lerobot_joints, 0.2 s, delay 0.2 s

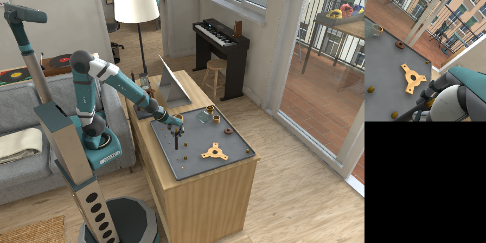R joints 38 0 139 3 0, 395 -239 197, 1 0 -100, 79 -61 1, 7, tips 15 34 124, 22 58 125, 4 54 125. Torso joints 627. Base. Camera -251 -1056 1094, 51 60 -62, 74 -67 -4
{"j1.pos": 37.6, "j2.pos": -0.1, "j3.pos": 139.4, "j4.pos": 3.2, "j5.pos": 0.1, "grip.pos": 8, "thumb_x.pos": 15.2, "thumb_y.pos": 33.8, "thumb_z.pos": 124.1, "index_x.pos": 21.6, "index_y.pos": 58.2, "index_z.pos": 125.4, "middle_x.pos": 3.7, "middle_y.pos": 54.0, "middle_z.pos": 125.3, "t1.pos": 626.6, "forward.pos": 0.0, "left.pos": 0.0, "turn_left.pos": 0.0}

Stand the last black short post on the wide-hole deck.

{"j1.pos": 27.4, "j2.pos": -6.8, "j3.pos": 137.8, "j4.pos": 11.5, "j5.pos": 0.7, "grip.pos": 0, "thumb_x.pos": 17.3, "thumb_y.pos": 51.8, "thumb_z.pos": 118.3, "index_x.pos": 20.3, "index_y.pos": 45.2, "index_z.pos": 120.6, "middle_x.pos": 4.3, "middle_y.pos": 48.1, "middle_z.pos": 122.7, "t1.pos": 626.6, "forward.pos": 0.0, "left.pos": 0.0, "turn_left.pos": 0.0}
